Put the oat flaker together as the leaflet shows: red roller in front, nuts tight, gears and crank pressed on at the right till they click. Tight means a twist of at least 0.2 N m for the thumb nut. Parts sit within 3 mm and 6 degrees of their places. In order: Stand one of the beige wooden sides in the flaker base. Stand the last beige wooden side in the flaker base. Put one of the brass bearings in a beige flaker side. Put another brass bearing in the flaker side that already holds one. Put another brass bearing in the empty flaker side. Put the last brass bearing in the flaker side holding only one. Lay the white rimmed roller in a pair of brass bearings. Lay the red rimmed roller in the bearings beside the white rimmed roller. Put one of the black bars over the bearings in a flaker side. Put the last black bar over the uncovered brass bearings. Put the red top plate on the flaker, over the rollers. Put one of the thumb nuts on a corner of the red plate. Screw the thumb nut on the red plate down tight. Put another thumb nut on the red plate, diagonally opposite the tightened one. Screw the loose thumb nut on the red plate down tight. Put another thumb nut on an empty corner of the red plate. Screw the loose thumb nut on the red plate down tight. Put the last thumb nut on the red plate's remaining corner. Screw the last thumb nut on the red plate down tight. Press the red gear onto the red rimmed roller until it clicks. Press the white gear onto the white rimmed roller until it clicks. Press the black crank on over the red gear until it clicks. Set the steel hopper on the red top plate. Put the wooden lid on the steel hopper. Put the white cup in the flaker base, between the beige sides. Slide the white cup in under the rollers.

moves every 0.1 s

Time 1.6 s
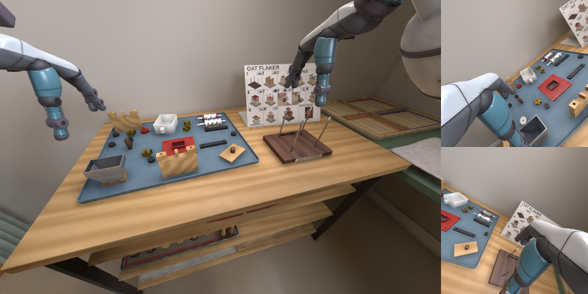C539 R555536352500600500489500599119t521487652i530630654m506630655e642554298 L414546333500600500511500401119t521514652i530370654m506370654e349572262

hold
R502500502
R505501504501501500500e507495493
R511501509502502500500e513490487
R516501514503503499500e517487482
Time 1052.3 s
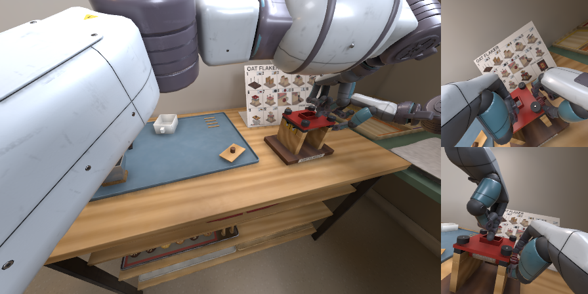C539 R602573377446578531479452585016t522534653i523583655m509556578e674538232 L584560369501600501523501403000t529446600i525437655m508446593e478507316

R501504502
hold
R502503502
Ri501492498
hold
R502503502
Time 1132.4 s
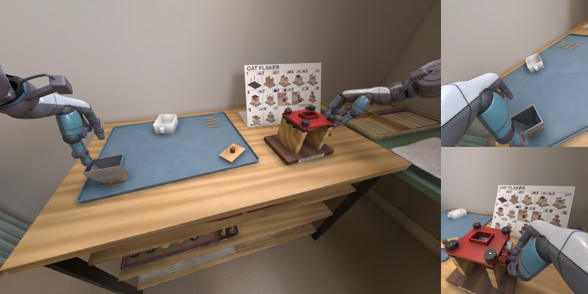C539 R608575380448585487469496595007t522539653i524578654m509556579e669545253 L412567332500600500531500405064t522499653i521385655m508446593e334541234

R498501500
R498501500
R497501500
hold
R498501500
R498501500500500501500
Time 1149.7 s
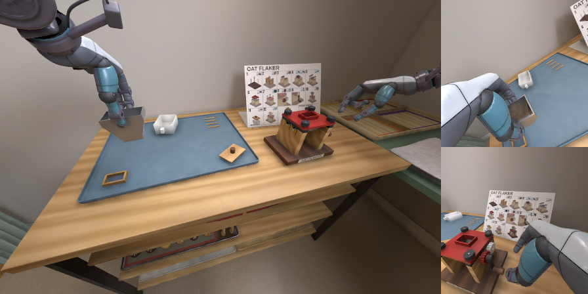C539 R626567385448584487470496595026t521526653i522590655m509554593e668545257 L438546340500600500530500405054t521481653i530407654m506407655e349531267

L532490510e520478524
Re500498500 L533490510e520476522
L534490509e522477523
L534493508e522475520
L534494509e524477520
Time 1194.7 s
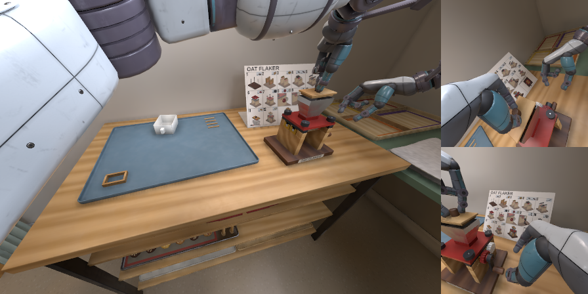C539 R626568385448584487470495595026t521526653i522590655m509554593e668545256 L580539377502600503469503405005t522460653i524425655m509445579e461502316

L502503499500501500500
hold
hold
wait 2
L500501500
L500502500
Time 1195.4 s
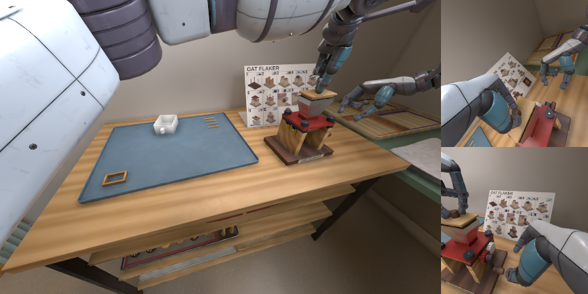C539 R626568385448584487470495595026t521526653i522590655m509554593e668545256 L581540377501600503469503405005t522460653i524425655m509445579e461503317

L500503500
L500503500
L500503499e499498499
L500502499
L500502499
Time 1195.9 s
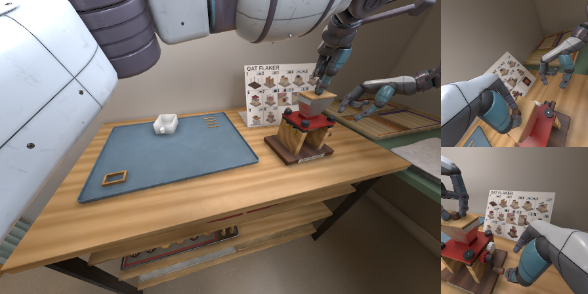C539 R626567384448584487470495595026t521526653i522590655m509554593e668545256 L581541377501600503469503405005t522460653i524425655m509445579e461502316

L500503500
L500504500
L500503500
L500500500i501509497
Lt500492498i501510497
hold
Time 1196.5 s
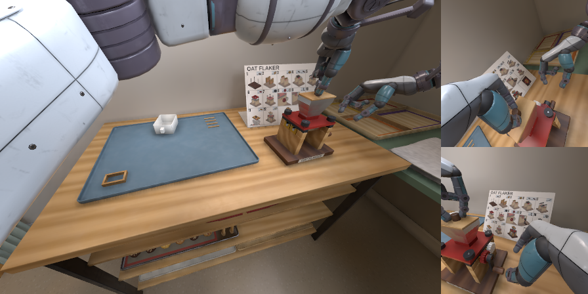C539 R626567384448584487470495595026t521526653i522590655m509554593e668545256 L581542377501600503469503405005t522460653i524425655m509445579e461503317

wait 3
Lt500493499i501507498
Lt500497499i500503499
L500499500t500501500i500499500
hold
Lt500501500
Lt500501500i500499500
Lt500503500i499497500
Lt500506500i499492500m500500502
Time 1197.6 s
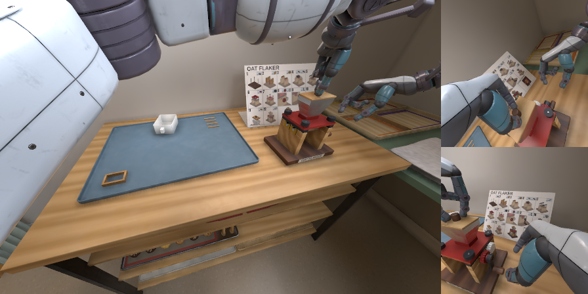C539 R626567384448584487470495595026t521526653i522590655m509554593e668545256 L581542377501600503469503405009t522462653i523423655m509445579e461503317

Lt500509500i499490500m500501506
Lt500507500m500501505
Lm500501508
Lm500500507
Lm500500507
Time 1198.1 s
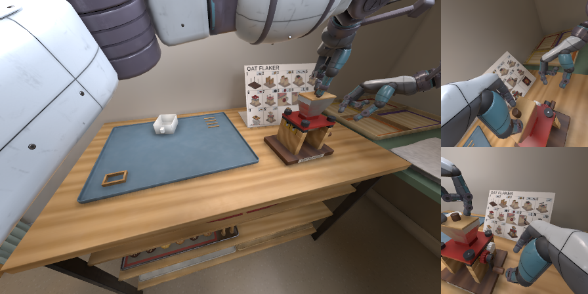C539 R626567384448584487470495595026t521526653i522590655m509554593e668545256 L581542377501600503469503405021t521471653i522413655m509446589e461503317

Lm500500503
Lm500500502
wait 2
L500495500
L500489500
L500483500
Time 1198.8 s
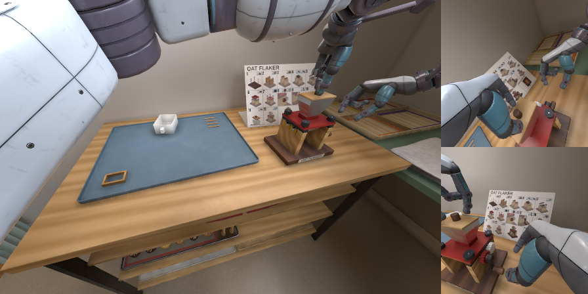C539 R626567384448584487470495595026t521526653i522590655m509554593e668545256 L581540377501600503469503405022t521471653i523412655m509446592e461502316

L499480500500501500500
L489482501501504501500
L477486502502506501500e476494500
L463490503502507501500
L455493502501507501500
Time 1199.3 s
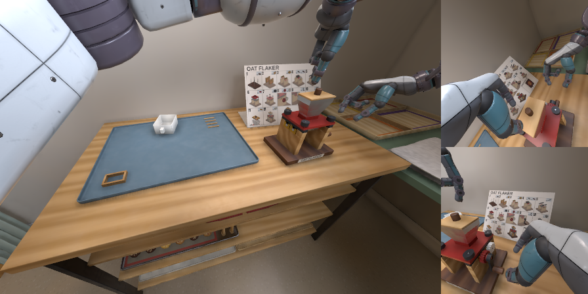C539 R626567385447584487470495595026t521526653i522590655m509554593e668545256 L572532377500600505462505408022t521471653i523412655m509446592e452499316

L455498502501508502500e454504500
L460500502501509502500
L462501502501510502500
L461501503501509502500e460507497
L460502504502509502500
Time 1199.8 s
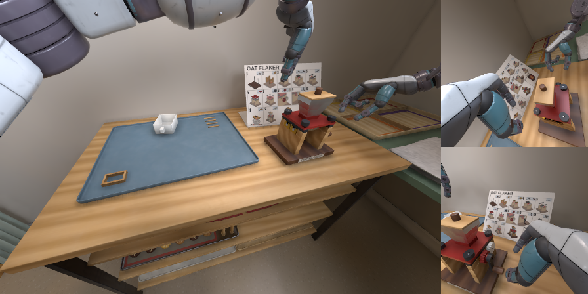C539 R626567384448584487470495595026t521526653i522590655m509554593e668544256 L550531378498600508447506415022t521471653i523412655m509446592e430502315

L461501504502509502500t500501500i500499500
L460504504501509502500t500503500i499497500
L460506505501510502500t500501500i500499500e464511493
L460507507502510502500t500504500i499497499
L460506507502509502500t500501500i500500499
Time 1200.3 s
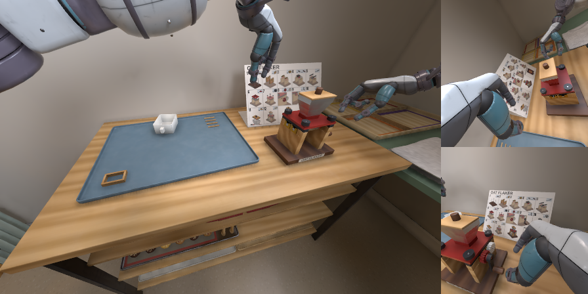C539 R626567384448584487470496595026t521526653i522590655m509554593e668544256 L529533381496599513433507426025t521473653i522411655m509446592e410508312

L459506508501509502500t500504500i499496500
L459507508501509502500t500502500i500498500e470513491
L461506508502509502500t500505500i499495500
L463506507502509502500t500501500i500499500
L463508506501509502500t501504500i500496500
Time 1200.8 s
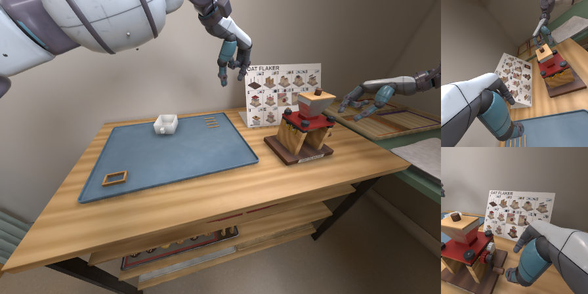C539 R626567385448584487470495595026t521526653i522590655m509554593e668545257 L508537385495598518421508439032t521478653i521406654m509446592e394517307

L462506507502509502500t500501500i500499500e476511489
L461507507502509502500t500505500i500496500
L461507506502509502500t500502500i500499500
L462510506501509502500t500504500i500496500
L464509507502510502500t500501500i500499500
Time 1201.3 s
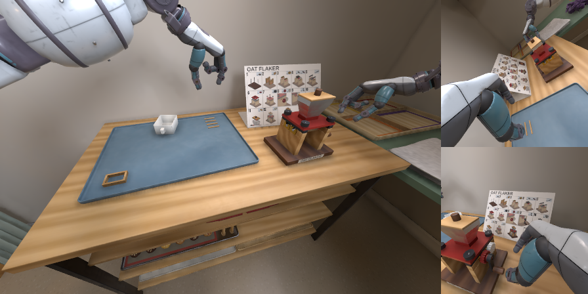C539 R626568385448584487470495595026t521526653i522590655m509554593e668545257 L488541389495597523412507453037t521481653i522403655m509446592e381525301

L465511508502510503500t500504500i500496500e484511490
Re500502500 L464510508502509503500t500501500i500499500
L464510507502509502500t500504500i500496500e485511490
L465512506501509502500t500501500i500499500
L468509507502509502500t500504500i500496500
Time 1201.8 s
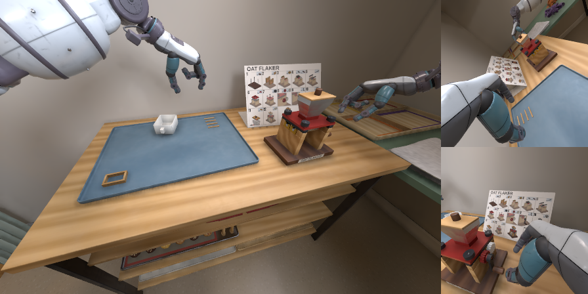C539 R626567385448584487470495595026t521526653i522590655m509554593e668545256 L469546392496596528405505470043t521485653i521399655m509446592e373531295

L469513506501509502500t500501500i500499500
L469513507501508502500t500504500i500496500
L468515507501506502500t500501500i500499500e490508492
L470517506501505501500t500504500i500496500
L472521505501505501500t500501500i500499500
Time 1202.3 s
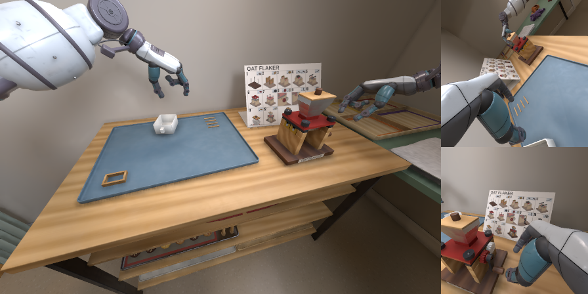C539 R626567384448584487470495595026t521526653i522590655m509554593e668545256 L452553396497595531401503483047t521488653i521395655m509446592e368537291

L473525506501505502500t500505500i500496500
L473528507501505502500t500502500i500499500
L473530506501505501500t500505500i500496500e492513492
L474531505501504501500t500506500i500494500
L477528504501504501500t500509500i500490500
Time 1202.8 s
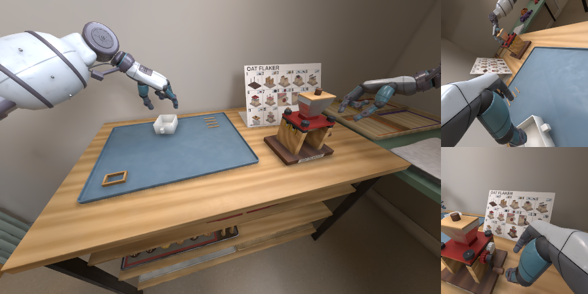C539 R626567385448584487470495595026t521526653i522590655m509554593e668545256 L438568399499594533400501493056t521494653i521390655m509446592e364545287

L481524504501503501500t500511500i500489500
L486518503501502501500t500511500i500490500
L491512502500502501500t500509500i500492500
L496506501
hold
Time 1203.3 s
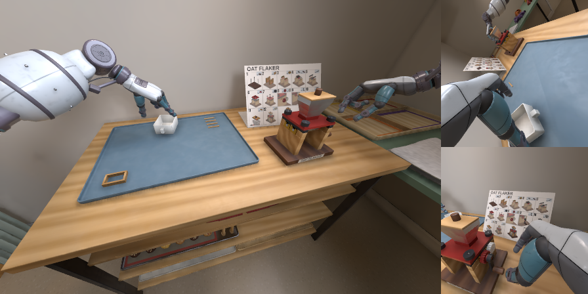C539 R626567385448584487470495595026t521526653i522590655m509554593e668545256 L431577400499594534400500497079t521510653i521375654m509446592e363550286

hold
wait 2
Li501499500m499500506
Lt500502500i504497500m498496525
Lt500503499i507496499m497471550
Lt500504499i507495499m498434553
